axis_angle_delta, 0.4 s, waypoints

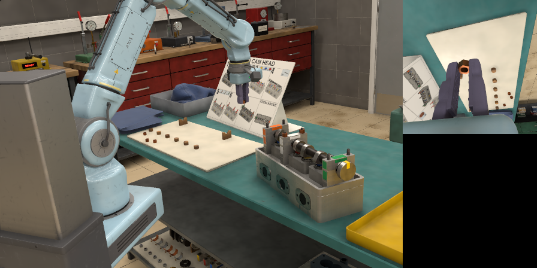R 526 -231 212, 0 0 -100, -86 50 0, 12. Base. Camera -688 -627 535, 87 39 -32, 38 -92 -9

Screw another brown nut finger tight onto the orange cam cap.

position: -1.9 -8.5 -0.2; rotation: 0.00 0.00 1.00 26.3; gripper: 0.0
base: 0.0 0.0 0.0
